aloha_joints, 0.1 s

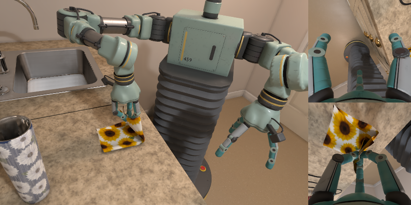R joints 99 41 -96 112 -111 103 84, 442 -163 84, -7 7 -99, -70 71 10, 1, tips 0 -8 146, 7 5 145, -7 5 145. L joints 92 48 -78 113 -124 114 -16, 477 200 132, 13 -12 -98, 70 -69 18, 142, tips 0 82 147, 71 -41 146, -71 -41 147. Torso joints 371. Camera 947 63 547, -79 -22 -58, -33 94 10
[1.614, 0.830, -1.354, 1.979, -2.166, 1.981, -0.279, 1.00, 0.000, 0.082, 0.147, 0.071, -0.041, 0.146, -0.071, -0.041, 0.147, 1.726, 0.709, -1.668, 1.948, -1.929, 1.795, 1.457, 0.01, 0.000, -0.008, 0.146, 0.007, 0.005, 0.145, -0.007, 0.005, 0.145, 0.371]

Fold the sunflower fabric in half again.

[1.614, 0.830, -1.354, 1.979, -2.167, 1.982, -0.279, 1.00, 0.000, 0.083, 0.147, 0.070, -0.041, 0.147, -0.070, -0.040, 0.147, 1.638, 0.763, -1.656, 1.700, -1.770, 1.775, 1.161, 0.00, 0.000, -0.001, 0.142, 0.000, 0.000, 0.140, 0.000, 0.000, 0.141, 0.371]
